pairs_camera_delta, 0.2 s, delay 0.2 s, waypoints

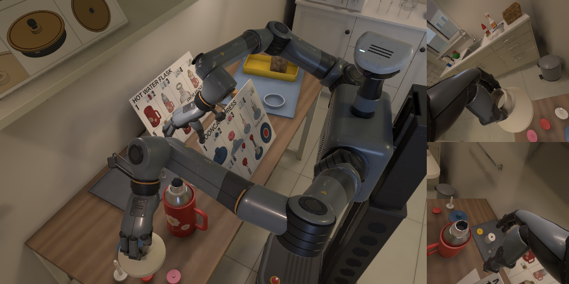R -85 -6 1033, -1 71 70, -100 2 -3, 80, tips 17 -2 124, 28 95 125, 6 95 125, -13 41 67. L -176 231 790, 0 71 71, 17 -70 70, 42, tips 17 -17 123, 26 -76 124, 6 -75 124, -14 -43 56. Base. Camera 1055, 0 -71 -71

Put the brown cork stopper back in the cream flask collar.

R: position x=+29 y=-79 z=+57 rotation rx=+0.2 ry=+9.2 rz=+8.3 grip=+1 thumb thumb_x=+0 thumb_y=+0 thumb_z=+0 index index_x=+0 index_y=+0 index_z=+0 middle middle_x=+0 middle_y=+1 middle_z=+0 ring ring_x=+0 ring_y=+0 ring_z=+0 | L: position x=+27 y=-72 z=+69 rotation rx=-0.1 ry=+0.7 rz=+0.2 grip=-14 thumb thumb_x=+6 thumb_y=-39 thumb_z=-12 index index_x=-1 index_y=+22 index_z=-6 middle middle_x=+0 middle_y=+16 middle_z=-5 ring ring_x=+0 ring_y=+0 ring_z=+0 | base forward=+0 left=+0 turn_left=+0.0
